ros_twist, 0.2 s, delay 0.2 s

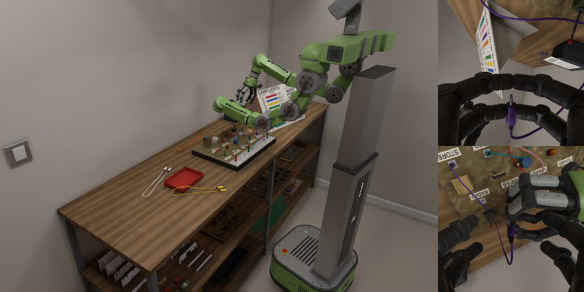R 619 29 278, 16 31 -94, 8 94 33, 70, tips 18 -43 147, 18 43 146, -18 43 146, -18 -43 147. L 632 43 211, 16 -89 -42, 90 31 -31, 0, tips 18 7 129, 18 -4 129, -18 -10 129, -18 12 130. Base. Camera -598 1426 921, 64 -61 -47, -69 -72 0

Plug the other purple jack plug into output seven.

right_twist: {linear: {x: 0.053, y: 0.005, z: -0.023}, angular: {x: 0.00, y: -0.06, z: 0.00}}
right_gripper: {position: 0.043}
right_thumb: {thumb_x: 0.000, thumb_y: 0.034, thumb_z: 0.000}
right_index: {index_x: 0.000, index_y: -0.028, index_z: 0.000}
right_middle: {middle_x: 0.000, middle_y: -0.028, middle_z: 0.000}
right_ring: {ring_x: 0.000, ring_y: 0.032, ring_z: 0.000}
left_twist: {linear: {x: 0.000, y: 0.000, z: 0.000}, angular: {x: 0.00, y: 0.00, z: 0.00}}
left_gripper: {position: 0.000}
left_thumb: {thumb_x: 0.000, thumb_y: 0.000, thumb_z: 0.000}
left_index: {index_x: 0.000, index_y: 0.000, index_z: 0.000}
left_middle: {middle_x: 0.000, middle_y: 0.000, middle_z: 0.000}
left_ring: {ring_x: 0.000, ring_y: 0.000, ring_z: 0.000}
cmd_vel: {linear: {x: 0.000, y: 0.000}, angular: {z: 0.00}}
